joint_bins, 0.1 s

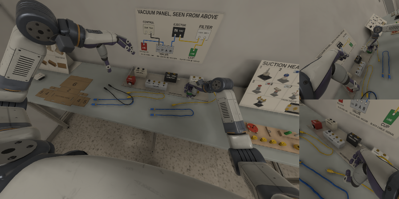R joints 34 19 -21 90 48 -77 10, 607 -105 88, -15 34 -93, 93 38 -1, 12, tips 17 28 106, 17 66 108, 6 43 74, -10 41 66, -22 39 59. L joints 47 66 -13 129 87 -73 13, 459 220 377, 26 -22 -94, -72 60 -35, 96, tips 15 12 123, 21 -106 124, 4 -106 125, -13 -107 122, -28 -104 102. Torso joints 763. Base. Head 14 52. Camera 123 18 607, 59 15 -79, 24 -97 0

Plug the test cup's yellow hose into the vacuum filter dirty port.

128 127 127 131 127 127 130 33 128 128 128 128 128 128 128 128 128 128 128 128 128 128 128 128 128 128 128 128 128 128 255 128 128 128 128 128 128 128 128 128 128 128 128 128 128 128 128 128 128 128 128 128
